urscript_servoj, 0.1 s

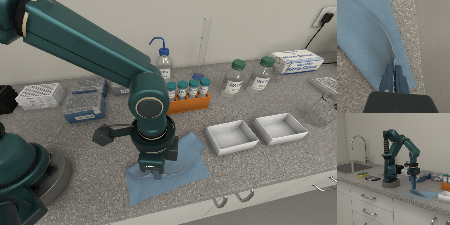R joints 49 31 95 0 54 12, 169 -258 60, 0 0 -100, -88 -48 0, 3. Camera 67 -356 407, 58 38 -72, 55 -83 0
servoj([0.8607, 0.5430, 1.6616, -0.0002, 0.9403, 0.2113])
rq_move(247)

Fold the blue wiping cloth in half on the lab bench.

servoj([0.9152, 0.5075, 1.7277, -0.0102, 0.9121, 0.3894])
rq_move(239)
